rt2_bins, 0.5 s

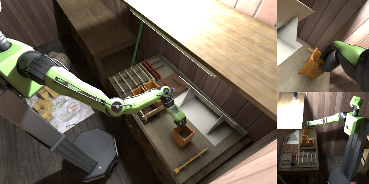R 325 -726 172, -12 -21 -97, -40 -89 24, 18, tips 14 30 124, 24 63 126, 6 63 125, -10 40 66. Base. Camera -125 -784 1054, 49 35 -80, 50 -86 -8

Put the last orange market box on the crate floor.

0 128 127 127 129 128 126 207 128 128 128 128 128 128 128 128 128 128 128 128 128 128 128
